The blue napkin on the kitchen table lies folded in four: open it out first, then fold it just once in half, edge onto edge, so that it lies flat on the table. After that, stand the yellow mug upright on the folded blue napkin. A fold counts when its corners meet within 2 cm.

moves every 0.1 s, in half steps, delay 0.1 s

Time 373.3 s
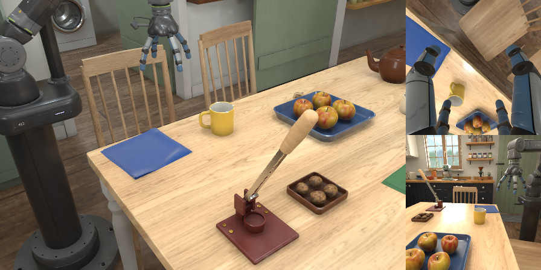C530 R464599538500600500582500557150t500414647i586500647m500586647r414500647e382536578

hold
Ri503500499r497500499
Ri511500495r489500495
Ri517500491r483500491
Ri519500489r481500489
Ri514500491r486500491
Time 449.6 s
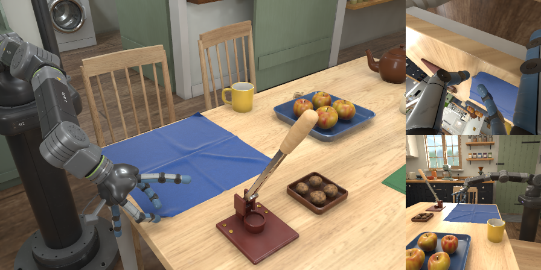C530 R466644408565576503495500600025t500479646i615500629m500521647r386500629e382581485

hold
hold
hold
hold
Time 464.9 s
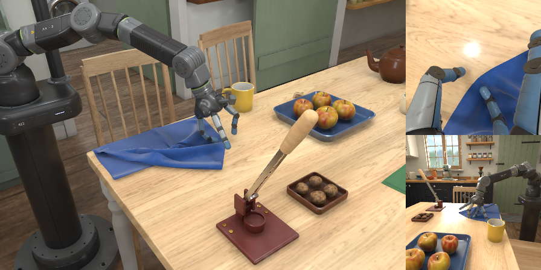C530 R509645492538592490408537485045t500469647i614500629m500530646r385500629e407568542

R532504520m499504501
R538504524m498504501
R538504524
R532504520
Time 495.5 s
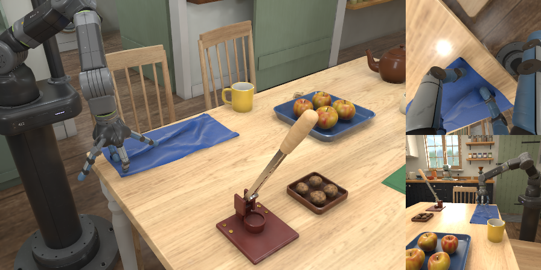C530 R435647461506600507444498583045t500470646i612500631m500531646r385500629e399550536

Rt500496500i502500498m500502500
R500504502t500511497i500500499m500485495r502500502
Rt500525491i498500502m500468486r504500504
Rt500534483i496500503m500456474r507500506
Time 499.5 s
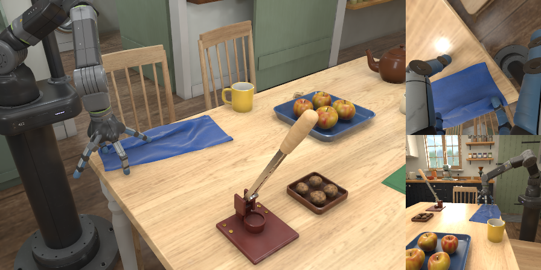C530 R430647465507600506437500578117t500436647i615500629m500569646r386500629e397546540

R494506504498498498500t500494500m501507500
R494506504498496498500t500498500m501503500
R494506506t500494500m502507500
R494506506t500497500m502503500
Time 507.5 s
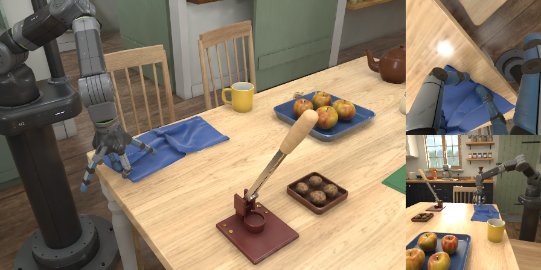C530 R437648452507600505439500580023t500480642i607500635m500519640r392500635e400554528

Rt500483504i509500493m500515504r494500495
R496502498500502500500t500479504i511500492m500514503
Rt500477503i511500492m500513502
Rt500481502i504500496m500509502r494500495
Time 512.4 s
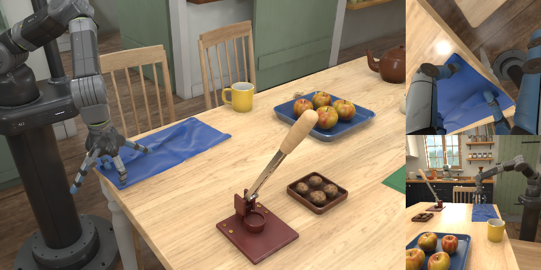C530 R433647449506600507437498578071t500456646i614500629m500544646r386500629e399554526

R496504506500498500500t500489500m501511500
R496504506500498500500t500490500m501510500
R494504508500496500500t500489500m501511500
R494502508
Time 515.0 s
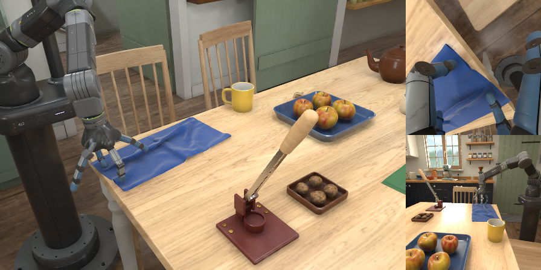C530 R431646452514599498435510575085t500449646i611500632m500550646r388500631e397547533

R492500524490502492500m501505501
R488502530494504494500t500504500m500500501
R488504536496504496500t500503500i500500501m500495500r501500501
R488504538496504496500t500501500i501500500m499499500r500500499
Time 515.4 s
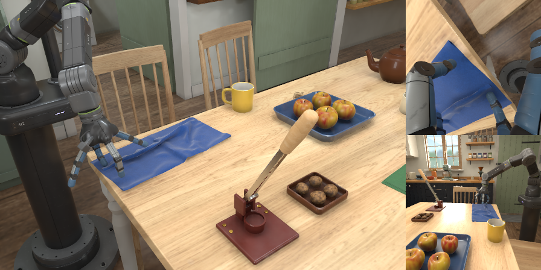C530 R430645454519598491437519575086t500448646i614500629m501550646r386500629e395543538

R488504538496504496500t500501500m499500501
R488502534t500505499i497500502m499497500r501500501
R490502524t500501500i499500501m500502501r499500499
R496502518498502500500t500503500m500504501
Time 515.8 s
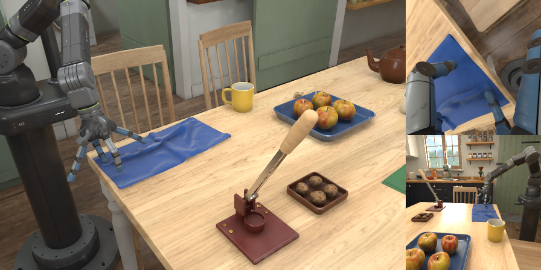C530 R429645459521597489438522576077t500450646i615500629m500543646r386500629e393539543

Rm500506501
Rm500507501
Rm499507501
Rm499508501
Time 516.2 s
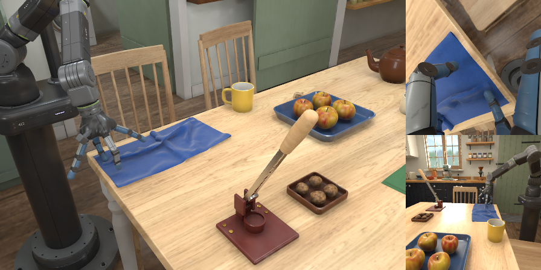C530 R428645461520597488439522576074t500453646i615500629m500543646r386500629e392538545

Rm499508502
hold
Rm500508502
R500506500502500500500
R502510498510500508500
R504514496518498514500
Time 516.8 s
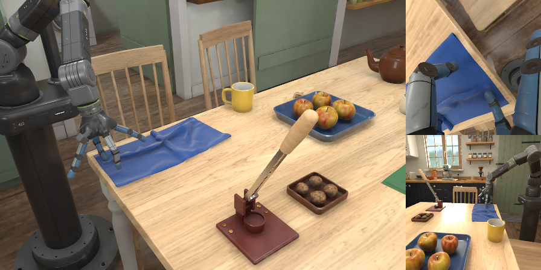C530 R428644461520597488439522576077t500453646i614500629m500546646r386500629e392538545

R504516496524498520500m500508501
R504518498524498520500
R502516498522500518500
R500514498516500514500t500497500m501510501
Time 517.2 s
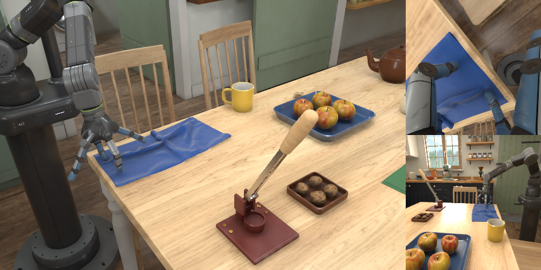C530 R428646461513599498437509577078t500453646i614500629m499547646r386500629e395543540

R498510500m501510501
R496508504504498504500t500496500m502511501
R494506506t500496500m502511500
R494506508500496500500t500495500m502511500
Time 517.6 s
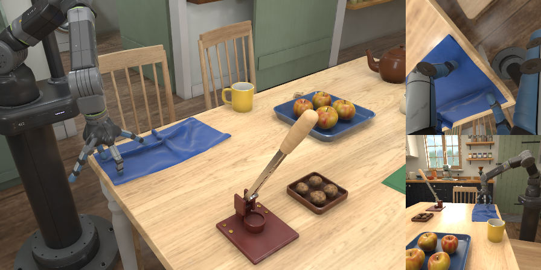C530 R428647461507600505437500578086t500451646i614500629m499552647r386500629e397547537

R492506508m502510500
R492506508500496498500t500495500m501510500
R492506506t500494500m501509500
R492504506498496498500t500492500m501510500
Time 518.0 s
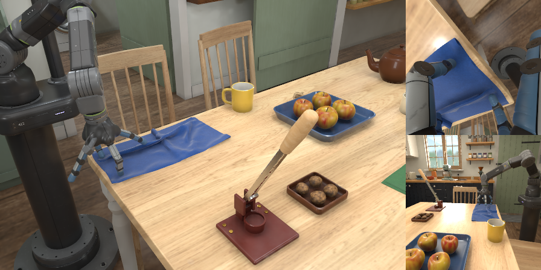C530 R427647462506600506436500577097t500446646i614500629m500560646r386500629e397546537

R492504506t500492500
R492504508498496500500t500491500m502509500
R492504506t500496500
R492504506498496500500t500497500m501507499
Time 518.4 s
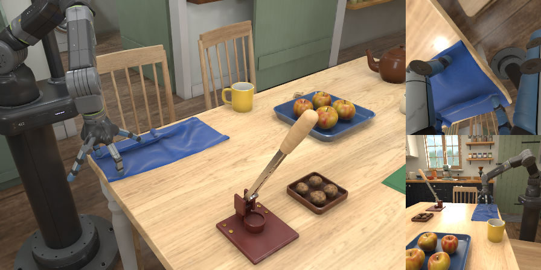C530 R426647463507600506435500576114t500437646i614500629m500567646r386500629e396545538

R492504506
R492504506498496498500t500495500m501506499e500500510
R492504506m501504500e500500508
R492502506t500494500m501505500
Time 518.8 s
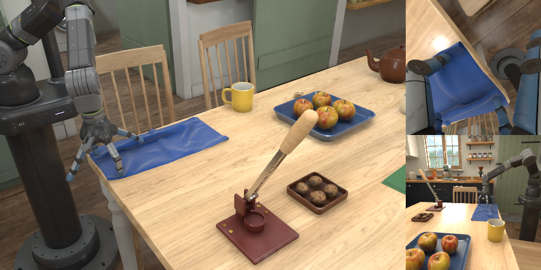C530 R425647464507600505433500575123t500433646i614500629m500572646r386500629e396544539

R494498506500498500500t500495500
R496492504t500493499m501505500
R498482502t500494499
R498468500t500495500m500502501
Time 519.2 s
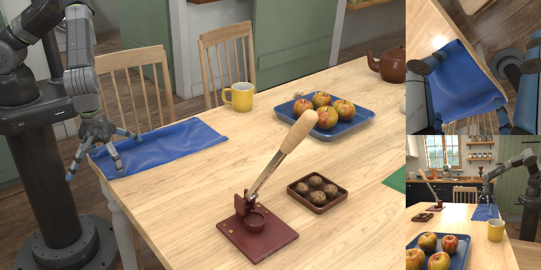C530 R424647465507600506432500574134t500427646i614500629m501577646r386500629e396544540

R500450500t500499501m499498501
R500442500t500501501m499497501
R500452500
hold
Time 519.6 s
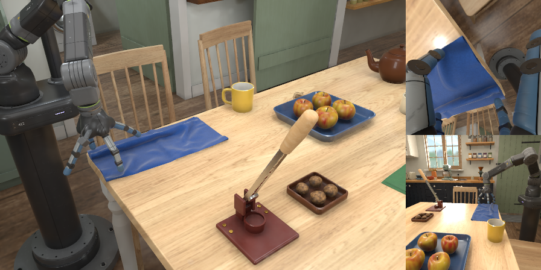C530 R424641465507600505432501574138t500423647i614500629m501578647r386500629e394541541

hold
hold
hold
R494500506m500499500
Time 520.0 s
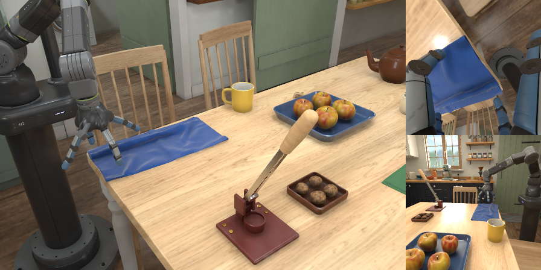C530 R424638465507600505432501574137t500424647i614500629m500577647r386500629e393540541

R486502512502502500500t500505500m500493500
R480502520502504502500t500511500m500488500
R478504522502506502500t500511500m500488500
R478504524502506502500t500508500m500488500
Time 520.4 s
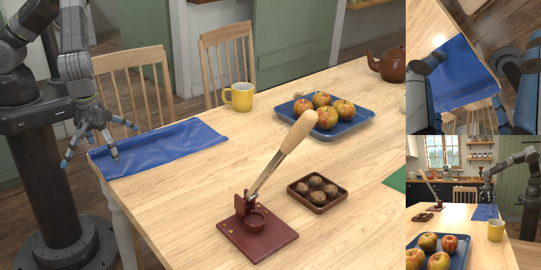C530 R422638466506600506433500574121t500431647i614500629m500568647r386500629e392539542

R476504522502506502500t500505500m500488500
R476504522504506502500t500504500m500488500
R476504522t500506500m500488500
R478504522504504502500t500507500m500488500
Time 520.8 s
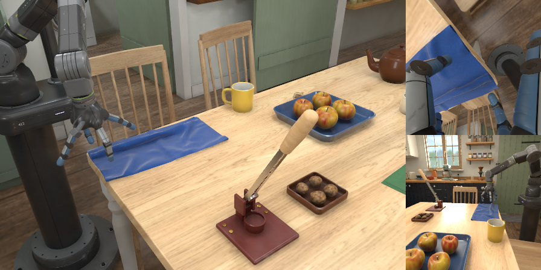C530 R419638470506600507436498576101t500438647i614500629m500555647r386500629e391537545

R480506520502504502500t500509500m500488500
R482510518t500508500m500488500
R486514514t500508500m500488500
R490516510500502502500t500511500m500488500
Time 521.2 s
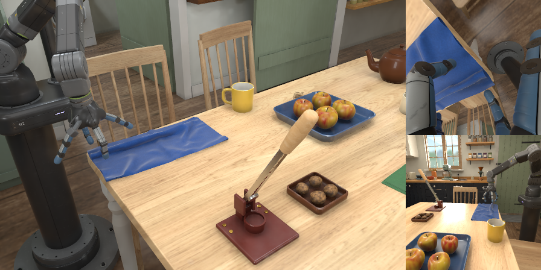C530 R416639473505600508437497578077t500448647i614500629m500541647r386500629e390536546

R494516506t500512500m500488500
R496512504t500512500m500488500
Rt500513500m500487500
Rt500513500m500487500
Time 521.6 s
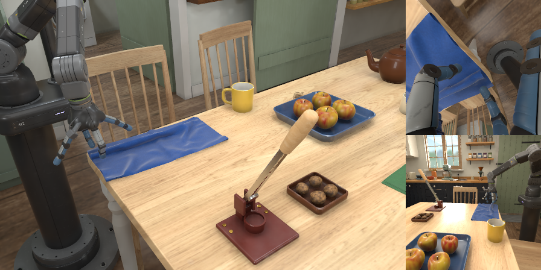C530 R415642474505600508437497578050t500462647i614500629m500528647r386500629e390536547

Rt500513500m500494500
Rt500513499m500494499
Rt500513499m500496499
Rt500504498m500490496r501500501
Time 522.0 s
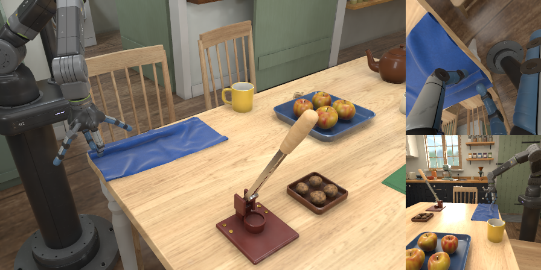C530 R415642474504600508438497578025t500478647i614500629m500518647r386500629e390536547

Rt500501500m500498500r499500500
R500502500t500501500m500499500
R500512500t500508497i498500501m500493496r503500503
R500524500t500501501i500500499m500502501r501500501
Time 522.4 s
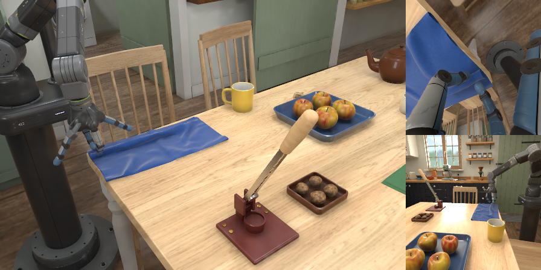C530 R415642474504600508438497578016t500482646i614500629m500514646r385500628e390536547

R500530500t500499500i501500499m500500501
R500530500t500501500i499500501m500498500r501500501
R500522500t500500501i501500499m500501501r499500499
R500516500t500501500i500500501m500499499
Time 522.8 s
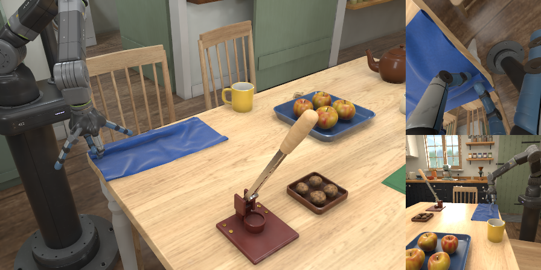C530 R415646474504600508438496578011t500484645i614500630m500512645r386500630e392538546

R502508500500498500500m500502500
R504504498t500498500m500504501
R506504496500496500500t500494501i501500500m500508501
R506502494t500495502
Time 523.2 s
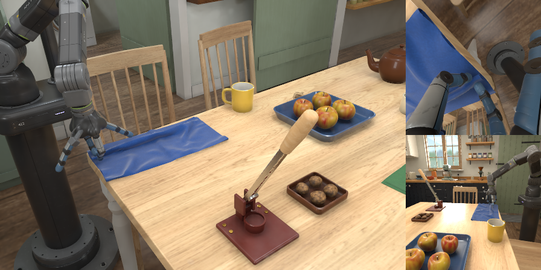C530 R415647474504600508437497578012t500485645i614500629m500514645r386500629e392538545

R506502494498496498500t500490502m500508501
R506502492m500504501
R506502492498496498500t500486502i501500499m500507501
R506504492t500490502m500504500
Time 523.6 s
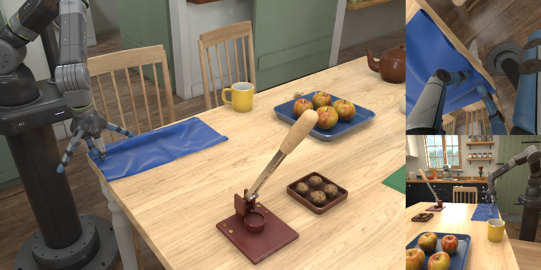C530 R416647473505600507436498576025t500479645i613500631m500521646r385500629e392539545

R506504492500496500500t500486502m500509500
R506504492500496500500
R506504492500496500500t500485502m500510501
R506504494500496500500t500488502m500505501
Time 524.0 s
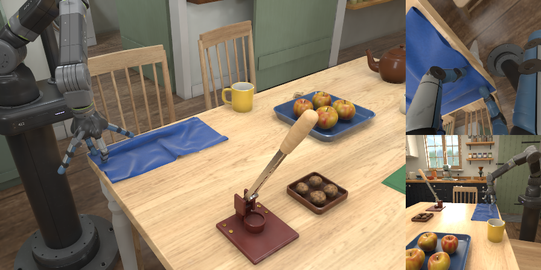C530 R417647472505600507434498575042t500470646i613500631m500528646r385500629e392539544

R506504494500496500500t500487501m500506500
R506504494500496500500t500488501m500506500
R506504492500496500500t500488501m500507500
R506504492500496500500t500489501m500509500
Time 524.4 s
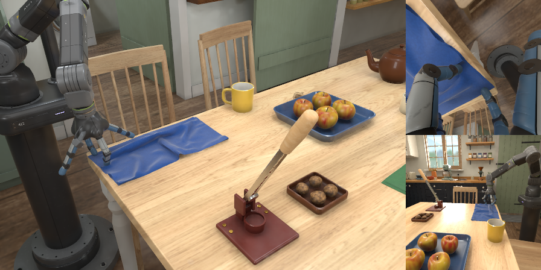C530 R417647471506600507433499574058t500460646i613500631m500534646r385500629e393539543

R504500494t500492501m500505500
R502494498500498500500t500492501m500499500
R500484500t500503500m500501500e500498506
R500472500t500502500m500499500
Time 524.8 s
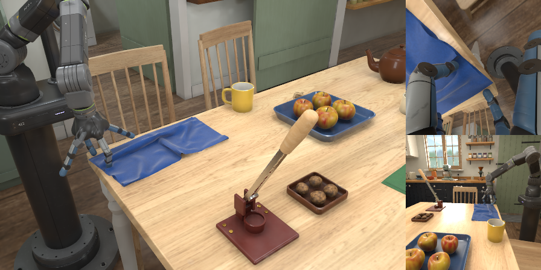C530 R418647470506600506432499573071t500451647i613500631m500539646r385500629e393539543

R500454500t500506499i499500500m500497499r504500503
R500442500t500503500i502500498m500504500r500500499
R500450500r499500499
hold
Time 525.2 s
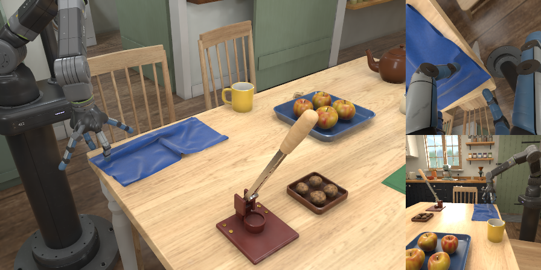C530 R418640470506600506432499573066t500457646i611500632m500539646r388500631e392538544

R500484500
hold
R500498500i503500497
hold
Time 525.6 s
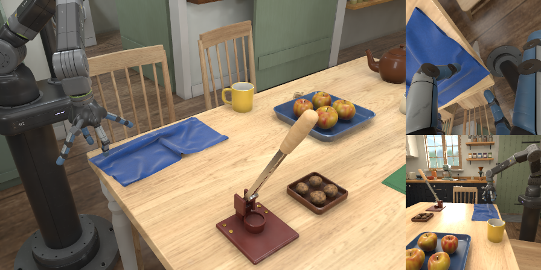C530 R418637470506600507432499573069t500457647i612500631m500543646r385500629e390536545

R506500504t500503500i502500498m500498500
R538496522498504500500t500508500m500492500
R576490543498506502500t500512500m500489500
R608486563496508502500t500512500m500489500
R625484573496510502500t500512500m500489500
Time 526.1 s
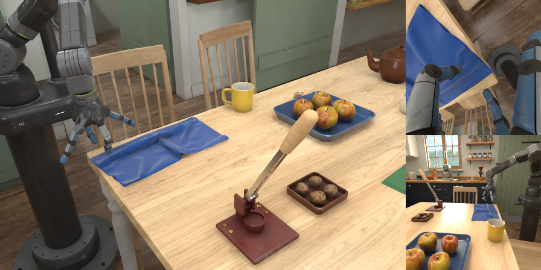C530 R422637472506600506432499574056t500464647i612500632m500537646r385500629e391536547

R629488575496510502500t500512500m500489500
R627492575496510504500t500507500m500489500
R617500571498510504500t500505500m500495500
R605506565498510506500t500503500m500495500e530550528
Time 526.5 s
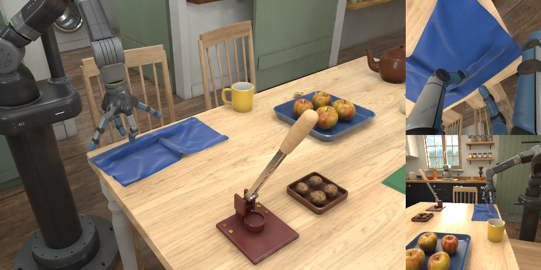C530 R440635482504600504436500577030t500479647i612500632m500524647r385500629e393541554

R596512559500510506500t500502499m500497499
R590516555498508506500t500509496i501500499m500487495r504500503
R588518553500508506500t500501499i503500497m500498499r500500501
R582520551500508506500t500507497i501500499m500489495r503500503
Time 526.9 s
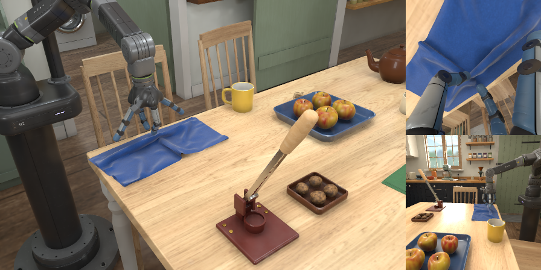C530 R455636492501600503440498580020t500482646i612500632m500518645r386500629e398548557

R562516538500506504500t500496503i503500497m500504503r498500499
R536510524t500503499i502500498m500495498r501500501
Rt500495502i504500496m500506503r499500499
Rt500497501i503500498m500504502
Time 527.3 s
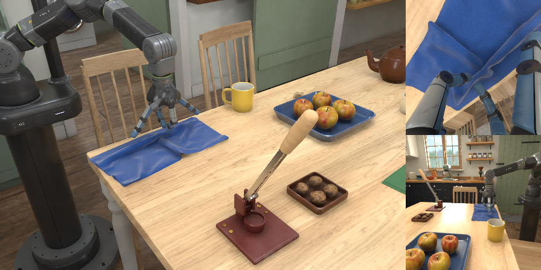C530 R465639498498600502443497582014t500484646i610500633m500514645r386500630e401555557

Rr497500497
Ri504500496
R502502502
R506514508502500502500r496500497
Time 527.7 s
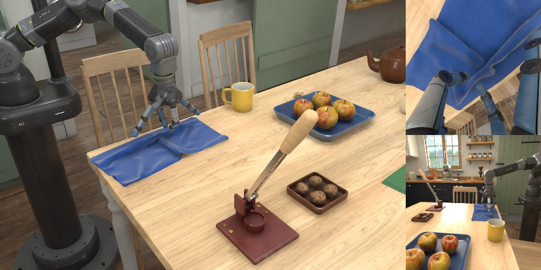C530 R466639498498600502443497582020t500482646i612500631m500518646r388500631e402555557

R510528518504500504500
R512538522
R510542522r499500499
R508538516502500500500
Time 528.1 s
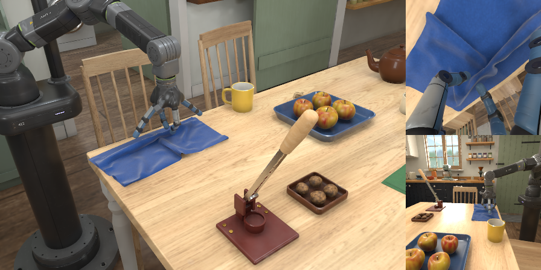C530 R467641500497600504443495582020t500482647i614500629m500518646r385500629e402557557

R504530508
R502520504
R502512500
R504506502
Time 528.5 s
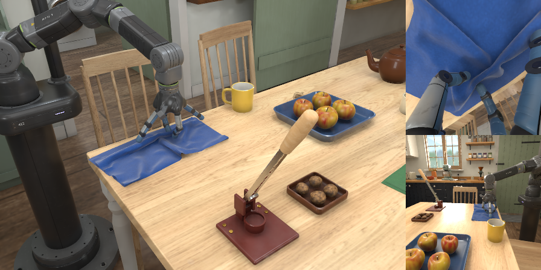C530 R468646502497600504443495582020t500482647i614500629m500518646r385500629e403559557

R510504506
R518504510
R526504514
R534504516498500498500t500498501
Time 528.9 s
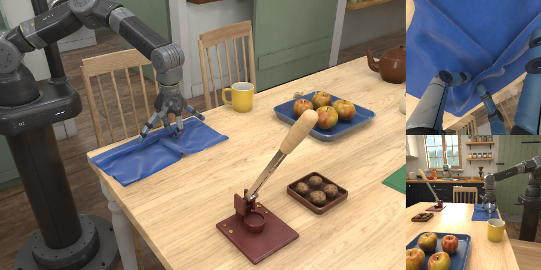C530 R469647502497600504443495582019t500483646i614500629m500518646r385500629e404560557

R536504518
R538504518496500498500
R534504518t500494502m500503500
R528504516496500498500t500493502
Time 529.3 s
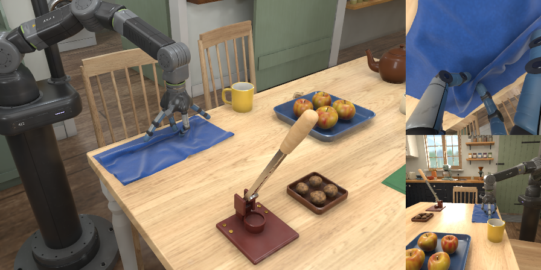C530 R474647505498600503443496582019t500483646i614500629m500518646r385500629e405562557

R520504512t500493502
R512504508498500498500t500491501m500504500
Rt500492501
Rt500492501
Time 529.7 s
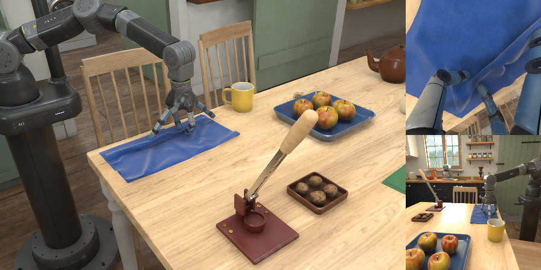C530 R478647507499600501443498582026t500479646i614500629m500521646r385500629e405564557

Rt500492501m500504500
hold
R500504500t500492501m500505500
Rt500492502
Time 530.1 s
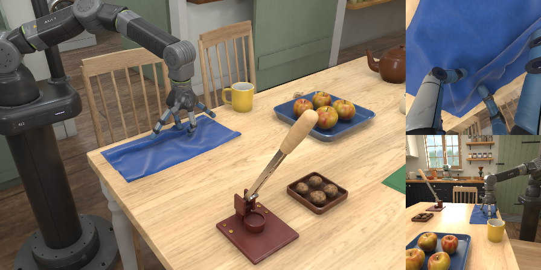C530 R478647507499600501443499582036t500472646i614500629m500525646r385500629e405564557

Rt500491502m500505501
R500504500
Rt500491501m500505500
R500504500t500491501m500505500
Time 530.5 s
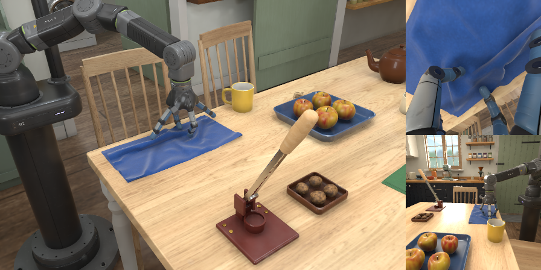C530 R478647507499600501443499582045t500467647i614500629m500529647r385500629e405564557

hold
Rt500495501
R500504500t500494501m500503500
Rt500495501m500503500
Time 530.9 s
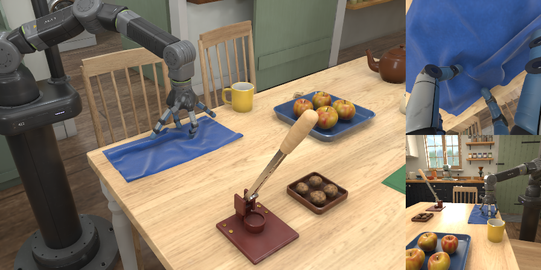C530 R478647507499600501443499582055t500462647i614500629m500533647r385500629e405564557

Rt500493500m500506500
hold
R500504500t500494500m500505500
R500500502t500495500m500505500
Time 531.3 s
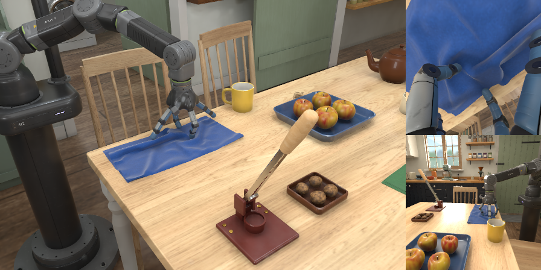C530 R478647507499600501443499582062t500459646i614500629m500537646r385500629e405564557

R500494502500500500500t500494500m500507500
R500484502t500495501m499507501
R500470500t500495500m499507500
R500452500t500501500m500502500
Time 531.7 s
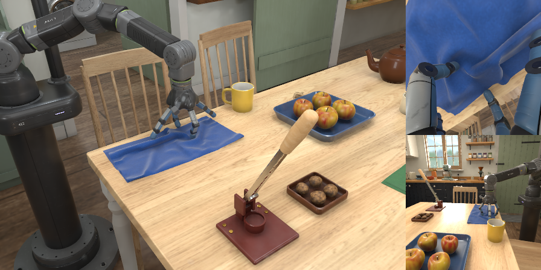C530 R478646507499600501443499582074t500453646i614500629m500543646r385500629e405563557

R500442500t500503500
R500450500t500504500
Rm500499500
hold
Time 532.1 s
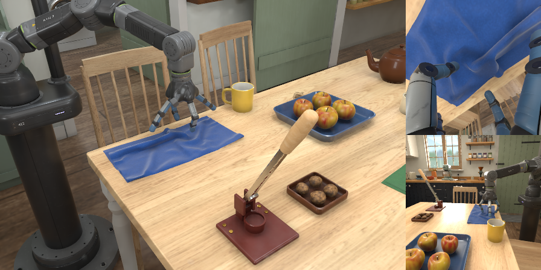C530 R478639507499600501443499582075t500454647i614500629m500545646r385500629e404560557

hold
R500498500
hold
R496500496t500503500m500497500
R478500482t500508500m500492500
